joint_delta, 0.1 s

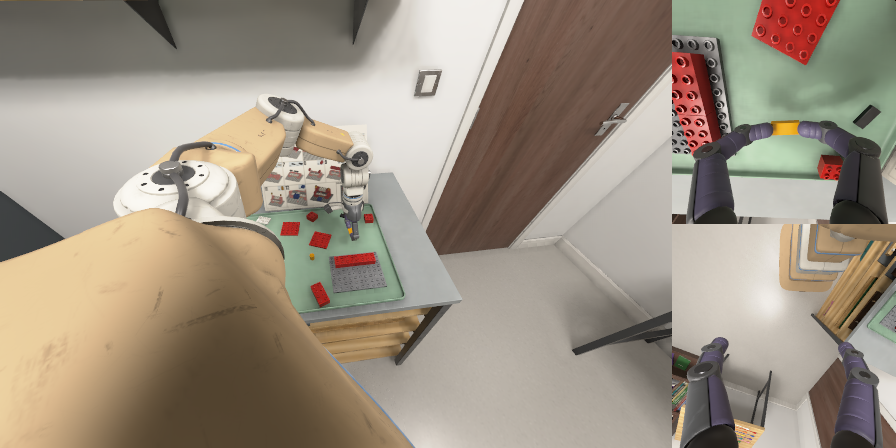R joints 150 27 -103 114 -83 54 84, 283 -200 419, 0 0 -100, 0 100 0, 126, tips 0 -74 146, 0 74 147. L joints 85 58 -112 78 -63 3 2, 379 481 34, 0 -1 -100, 33 94 -1, 25, tips 0 23 130, 0 -19 131. Torso joints 562. Base. Head 58 46. Camera 61 70 613, 37 59 -72, 84 -54 0

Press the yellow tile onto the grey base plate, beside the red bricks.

R500500501501500500501500 L513511514523476494549485t500498499i500502499 B500500500
